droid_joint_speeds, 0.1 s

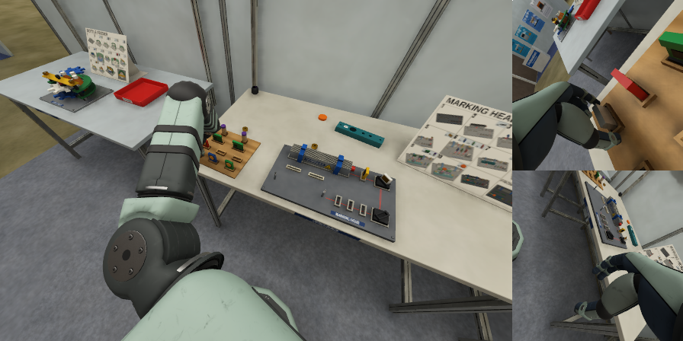R joints 149 36 -66 97 -69 -42 -80, 322 -484 183, 0 0 -100, 57 82 0, 51, tips 12 8 104, 20 71 105, 5 71 105, -8 34 56. L joints 114 37 -18 75 30 -13 50, 395 648 32, 0 0 -100, 21 -98 0, 35, tips 12 -7 105, 12 -72 106, 5 -36 62, -8 -34 55. Torso joints 777. Base. Head 40 52. Camera 112 49 653, 47 40 -79, 64 -76 0

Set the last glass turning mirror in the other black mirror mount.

[0.00, 0.00, 0.00, 0.00, 0.00, 0.00, 0.00, 0.37, 0.000, 0.000, 0.000, 0.000, 0.000, 0.000, 0.000, 0.000, 0.000, 0.000, 0.000, 0.000, 0.00, 0.00, 0.00, 0.00, 0.00, 0.00, 0.00, 0.58, -0.001, -0.009, 0.000, 0.000, 0.016, 0.001, 0.000, 0.000, 0.000, 0.000, 0.000, 0.000, 0.000, 0.000, 0.000, 0.00, 0.00, 0.00]
